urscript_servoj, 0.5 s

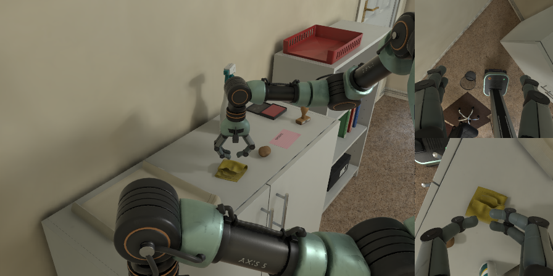R joints 4 43 94 41 -96 8, 438 -471 69, 1 -3 -100, 100 -9 1, 17, tips 0 -18 130, 12 17 131, -12 17 131. L joints 57 0 58 0 -116 90, 656 237 247, 0 0 -100, 0 -100 0, 126, tips 0 75 145, 12 -74 147, -12 -74 147. Torso joints 871. Camera 624 555 778, -8 -85 -52, -99 10 0
servoj([0.0691, 0.7522, 1.6407, 0.7220, -1.6805, 0.1394]) # right
rq_move(220) # right
set_thumb([0.000, -0.018, 0.130]) # right
set_index([0.012, 0.017, 0.131]) # right
set_middle([-0.012, 0.017, 0.131]) # right
servoj([1.0003, -0.0008, 1.0200, -0.0026, -2.0196, 1.5690]) # left
rq_move(0) # left
set_thumb([0.000, 0.075, 0.145]) # left
set_index([0.012, -0.074, 0.147]) # left
set_middle([-0.012, -0.074, 0.147]) # left
set_torso([0.871])

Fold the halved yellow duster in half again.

servoj([0.0548, 0.7190, 1.6552, 0.6641, -1.6547, -0.2194]) # right
rq_move(219) # right
set_thumb([0.000, -0.018, 0.129]) # right
